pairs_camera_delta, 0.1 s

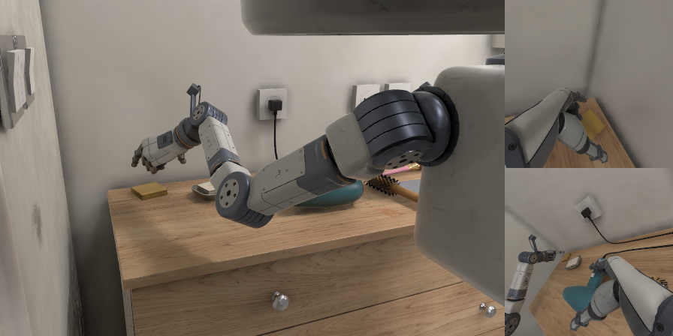R 253 -41 1001, -78 46 -43, -54 -13 83, 96, tips 15 -12 123, 21 106 124, 4 106 125, -13 107 122, -28 104 102. L -232 -15 1045, -19 48 85, 96 -8 26, 72, tips 15 12 123, 16 -105 123, 6 -44 74, -10 -40 66, -22 -39 60. Camera 1234, 0 -95 -30

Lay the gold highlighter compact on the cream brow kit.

L: position x=-17 y=+10 z=+4 rotation rx=-1.5 ry=-9.0 rz=-3.3 thumb thumb_x=+0 thumb_y=+0 thumb_z=+0 index index_x=+0 index_y=+0 index_z=+0 middle middle_x=+0 middle_y=+0 middle_z=+0 ring ring_x=+0 ring_y=+0 ring_z=+0 little little_x=+0 little_y=+0 little_z=+0
